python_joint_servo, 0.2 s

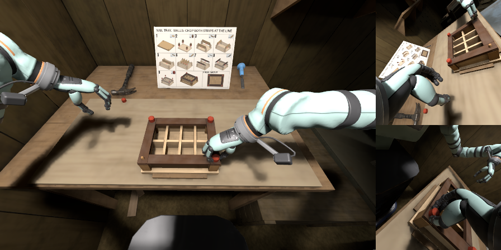R joints 89 73 -72 139 114 -54 7, 322 -79 108, 0 0 -100, 0 100 0, 13, tips 12 26 104, 20 52 105, 5 52 105. L joints 42 64 4 115 132 -117 30, 444 280 182, 0 0 -100, -57 82 1, 33, tips 12 -16 105, 20 -62 105, 5 -62 105. Torso joints 222. Base. Head 1 42. Camera 154 1 460, 63 1 -77, 1 -100 0
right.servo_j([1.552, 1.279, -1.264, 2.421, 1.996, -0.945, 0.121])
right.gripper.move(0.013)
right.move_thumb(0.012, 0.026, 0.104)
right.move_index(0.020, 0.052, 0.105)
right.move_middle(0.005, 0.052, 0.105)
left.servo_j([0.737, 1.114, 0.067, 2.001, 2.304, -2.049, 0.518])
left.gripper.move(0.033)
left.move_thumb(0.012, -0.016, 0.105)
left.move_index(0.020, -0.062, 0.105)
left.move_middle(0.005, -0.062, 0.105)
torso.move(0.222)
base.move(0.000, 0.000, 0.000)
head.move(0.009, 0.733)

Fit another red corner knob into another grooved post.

right.servo_j([1.543, 1.278, -1.267, 2.421, 1.984, -0.941, 0.119])
right.gripper.move(0.000)
right.move_thumb(0.014, 0.043, 0.098)
right.move_index(0.019, 0.044, 0.102)
right.move_middle(0.005, 0.044, 0.102)
left.move_thumb(0.012, -0.017, 0.105)
left.move_middle(0.005, -0.061, 0.105)
head.move(0.011, 0.733)
